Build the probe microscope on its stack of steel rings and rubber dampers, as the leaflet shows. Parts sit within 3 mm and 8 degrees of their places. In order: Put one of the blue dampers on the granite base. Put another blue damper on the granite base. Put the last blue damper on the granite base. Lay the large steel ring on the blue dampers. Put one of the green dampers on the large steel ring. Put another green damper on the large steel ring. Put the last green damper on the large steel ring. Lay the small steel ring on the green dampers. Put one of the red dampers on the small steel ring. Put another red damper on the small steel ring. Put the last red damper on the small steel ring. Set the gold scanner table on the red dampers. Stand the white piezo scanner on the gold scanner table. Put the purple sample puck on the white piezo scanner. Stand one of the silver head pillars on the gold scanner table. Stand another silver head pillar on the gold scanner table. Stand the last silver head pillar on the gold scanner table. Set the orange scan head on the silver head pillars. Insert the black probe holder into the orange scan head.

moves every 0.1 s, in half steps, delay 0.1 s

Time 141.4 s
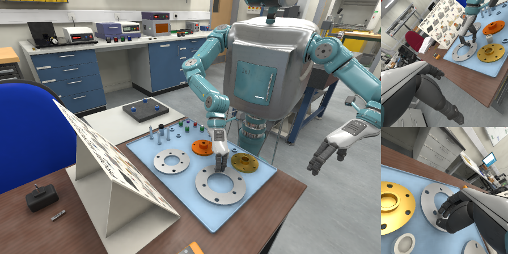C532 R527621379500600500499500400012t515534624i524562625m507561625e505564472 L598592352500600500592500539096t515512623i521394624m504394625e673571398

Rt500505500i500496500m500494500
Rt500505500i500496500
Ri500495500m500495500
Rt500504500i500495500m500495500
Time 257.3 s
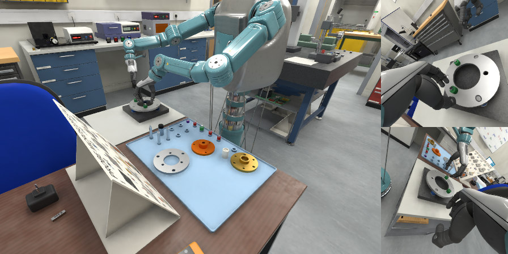C532 R417604537500600501520501402030t516516607i516578607m506544574e474541580 L446605478500600500599500487037t516479625i524427625m506427625e528552429

L555496476
L559498473
L564500470
L568500468
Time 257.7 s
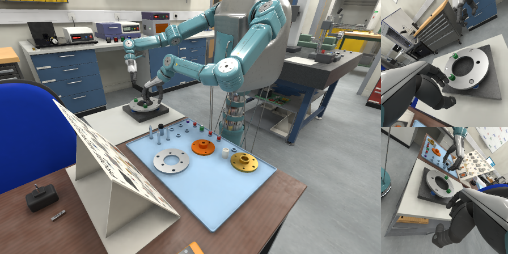C532 R417604537500600501520501402030t516516607i516578607m506544574e474541580 L457604473500600500599500487037t516479625i524427625m506427625e536553421

L570502465e557488451
L569502463
L573502463
L577504462
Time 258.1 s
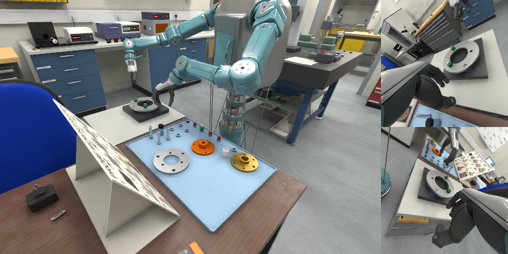C532 R417604537500600501520501402030t516516607i516578607m506544574e474541580 L472604465499600500599500487037t516479625i524427625m506427625e548551411

L577504462
L574502465
L574502465
L572504465
